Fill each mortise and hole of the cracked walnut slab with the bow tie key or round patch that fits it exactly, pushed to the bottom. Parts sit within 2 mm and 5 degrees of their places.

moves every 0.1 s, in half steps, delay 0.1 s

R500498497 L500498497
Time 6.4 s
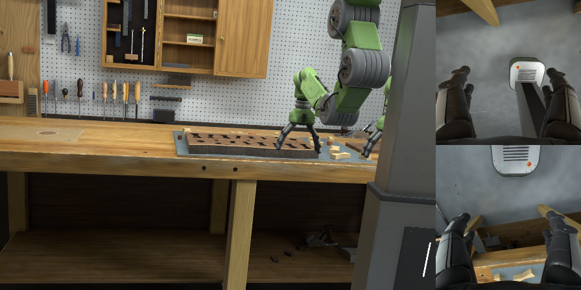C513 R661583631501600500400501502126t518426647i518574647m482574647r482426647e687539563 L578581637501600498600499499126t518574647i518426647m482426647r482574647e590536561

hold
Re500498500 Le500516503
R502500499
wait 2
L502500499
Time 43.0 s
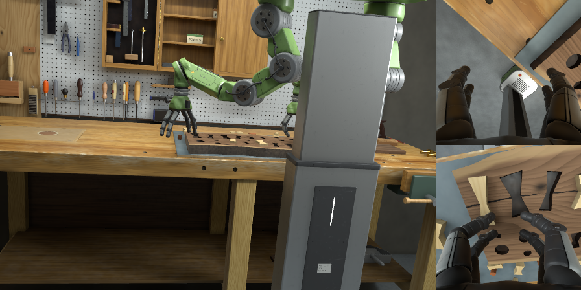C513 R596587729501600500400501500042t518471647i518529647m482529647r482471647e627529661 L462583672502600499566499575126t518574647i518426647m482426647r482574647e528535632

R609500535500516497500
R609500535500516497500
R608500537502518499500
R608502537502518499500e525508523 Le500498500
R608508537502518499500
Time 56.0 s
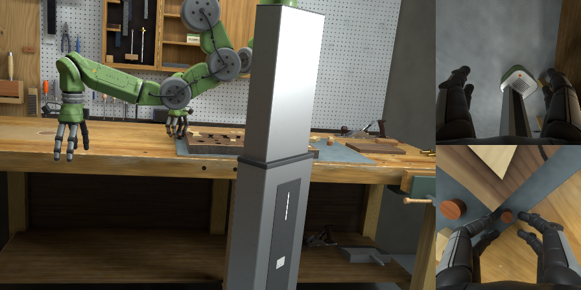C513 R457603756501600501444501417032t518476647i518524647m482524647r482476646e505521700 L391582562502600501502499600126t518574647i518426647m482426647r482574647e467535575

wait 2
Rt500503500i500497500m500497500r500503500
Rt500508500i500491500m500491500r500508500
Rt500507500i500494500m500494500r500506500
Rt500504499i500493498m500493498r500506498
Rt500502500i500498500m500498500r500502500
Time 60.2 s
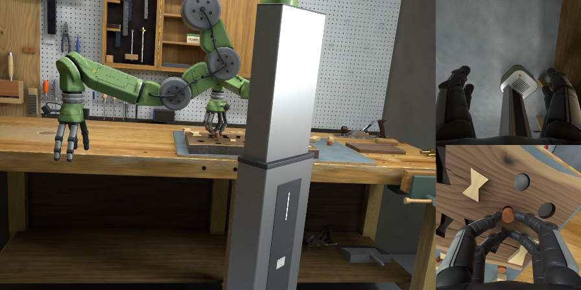C513 R502590719501600501418501442017t519483647i518516647m482508644r482491645e544533657 L391582562502600501502499600126t518574647i518426647m482426647r482574647e467535575

Ri499493498
Ri499493498
Ri499493498
R502504499i499493498
R503512500i499493498
R503516500i499493498
R501516502i499493497
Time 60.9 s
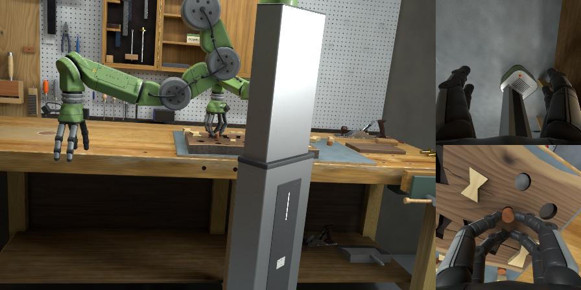C513 R502591719501600501418501442017t519483647i518516647m482508644r482491645e544533657 L391583562502600501502499600126t518574647i518426647m482426647r482574647e467535575

R501514502i499493497
R502512499i499493498
R502506499i499493498
R502502499i499493498
Ri499493498
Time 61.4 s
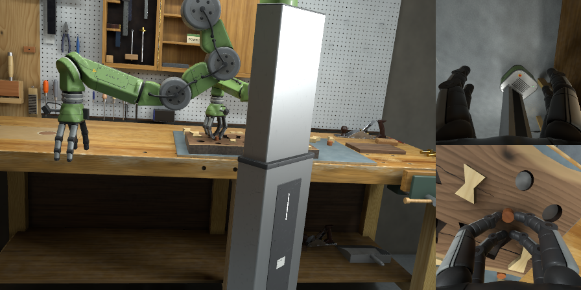C513 R502595720501600501418501442017t519483647i518516647m482508644r482491645e544535657 L391582563502600501502499600126t518574647i518426647m482426647r482574647e467535575

Ri499493498
Ri499493498
R504502499t500503499i499496499
R503504497t500499500i500500499
R502504499i500501500m500501500r500499500
Rt500498500i500502500m500502500r500498500
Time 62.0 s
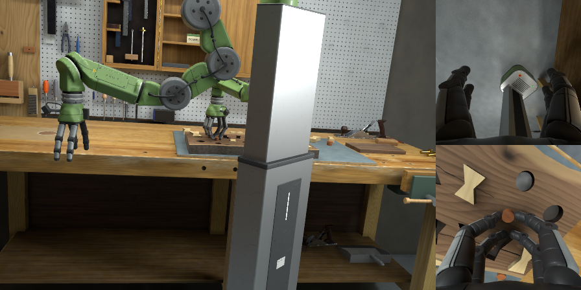C513 R502595720501600501418501442019t519483647i518517647m482508644r482491645e544535657 L391582562502600501502499600126t518574647i518426647m482426647r482574647e467535575

Rt500497500i500502500m500503500r500497500
Rt500496500i500503500m500504500r500496500
Rt500492500i500508500m500511501r500490501
Rt499491500i500509500m500512502r500489502
Ri500509500
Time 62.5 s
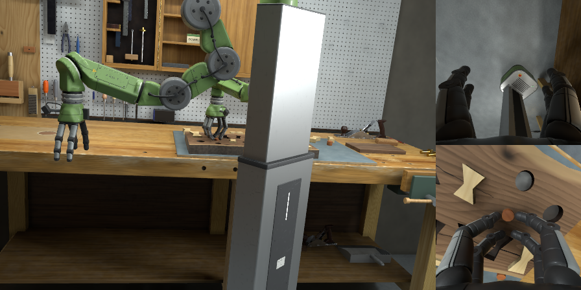C513 R502595720501600501418501442028t519477646i518521646m482516645r482483645e544535657 L391583562502600501502499600126t518574647i518426647m482426647r482574647e467535575

Rt499496500i500507500m500506501r500495501
R503496500t500500501i500502501
R503488500t500502500i500496500m500498500r500501500
R502480499t500505499i500491499m500494499r500506499
R502472499
